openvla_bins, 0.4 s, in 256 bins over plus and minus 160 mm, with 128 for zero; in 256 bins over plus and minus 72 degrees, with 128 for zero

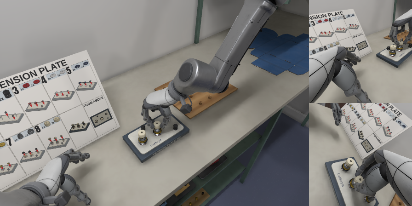R 7 70 696, 4 74 68, -95 -18 25, 17, tips 16 32 134, 26 63 135, 7 67 136, -11 47 60. L -186 201 563, 41 46 79, 32 74 -60, 104, tips 9 10 133, 25 -112 135, 6 -113 135, -11 -113 131. Base. Camera 601, -4 -73 -68

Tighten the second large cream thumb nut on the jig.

129 128 129 129 144 143 4 128 128 128 128 129 128 128 128 128 128 128 128 128 128 128 128 128 128 255 128 128 128 128 128 128 128 128 128 128 128 128 128 128 128
